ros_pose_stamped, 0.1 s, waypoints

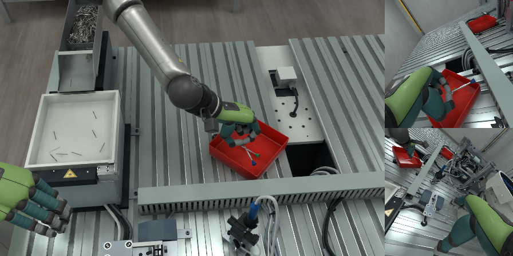R 524 0 270, 0 0 -100, 91 41 0, 96, tips 15 -12 123, 21 106 124, 4 106 125, -13 107 122, -28 104 102. L 713 429 75, 26 -4 -97, -63 -77 -14, 0, tips 18 -39 106, 19 -51 108, 6 -44 67, -10 -41 60, -21 -40 55. Camera 881 -93 806, -32 53 -78, 85 52 0
right_pose: {position: {x: 0.5235, y: 0.0002, z: 0.2698}, orientation: {x: -0.541, y: -0.841, z: 0.000, w: 0.000}}
right_gripper: {position: 0.0960}
right_thumb: {thumb_x: 0.0149, thumb_y: -0.0119, thumb_z: 0.1231}
right_index: {index_x: 0.0211, index_y: 0.1056, index_z: 0.1242}
right_middle: {middle_x: 0.0039, middle_y: 0.1062, middle_z: 0.1253}
right_ring: {ring_x: -0.0126, ring_y: 0.1067, ring_z: 0.1216}
right_little: {little_x: -0.0281, little_y: 0.1044, little_z: 0.1022}
left_pose: {position: {x: 0.7128, y: 0.4288, z: 0.0746}, orientation: {x: -0.931, y: 0.341, z: -0.129, w: 0.025}}
left_gripper: {position: 0.0000}
left_thumb: {thumb_x: 0.0179, thumb_y: -0.0390, thumb_z: 0.1055}
left_index: {index_x: 0.0194, index_y: -0.0512, index_z: 0.1075}
left_middle: {middle_x: 0.0065, middle_y: -0.0438, middle_z: 0.0671}
left_ring: {ring_x: -0.0096, ring_y: -0.0408, ring_z: 0.0603}
left_little: {little_x: -0.0213, little_y: -0.0402, little_z: 0.0545}

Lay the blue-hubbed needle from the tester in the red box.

right_pose: {position: {x: 0.5236, y: -0.0001, z: 0.2697}, orientation: {x: -0.541, y: -0.841, z: 0.000, w: 0.000}}
left_pose: {position: {x: 0.7075, y: 0.4495, z: 0.0456}, orientation: {x: -0.930, y: 0.343, z: -0.128, w: 0.029}}
left_thumb: {thumb_x: 0.0184, thumb_y: -0.0402, thumb_z: 0.1044}
left_index: {index_x: 0.0197, index_y: -0.0493, index_z: 0.1064}
left_ring: {ring_x: -0.0098, ring_y: -0.0408, ring_z: 0.0604}
left_little: {little_x: -0.0210, little_y: -0.0401, little_z: 0.0545}
